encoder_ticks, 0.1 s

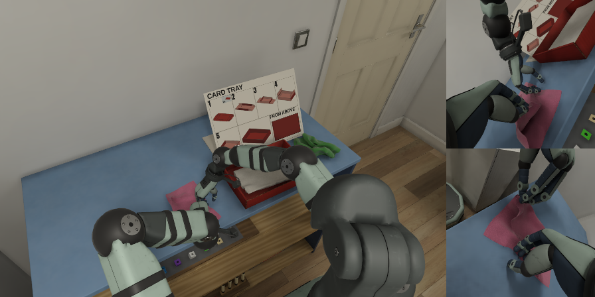R joints 111 0 18 62 -11 -46 -74, 583 -57 16, 0 -20 -98, 3 98 -20, 17, tips 13 25 105, 18 54 106, 3 54 106, -11 54 102. L joints 120 8 53 118 49 42 0, 504 5 66, 28 -7 -96, -93 24 -29, 0, tips 11 -39 102, 15 -43 105, 3 -46 104, -11 -40 102. Torso joints 732. Base. Camera 8 190 911, 63 -33 -71, -46 -89 0
3310,2053,2257,2753,1919,1528,1201,17,13,25,105,18,54,106,3,54,106,-11,54,102,3409,2142,2649,3394,2607,2528,2052,0,11,-39,102,15,-43,105,3,-46,104,-11,-40,102,732,0,0,2048

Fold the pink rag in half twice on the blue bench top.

3307,2051,2256,2753,1920,1528,1200,19,13,25,105,18,58,107,3,54,106,-11,54,102,3408,2141,2648,3394,2607,2528,2052,0,15,-52,96,16,-32,100,4,-43,103,-11,-40,102,732,0,0,2048
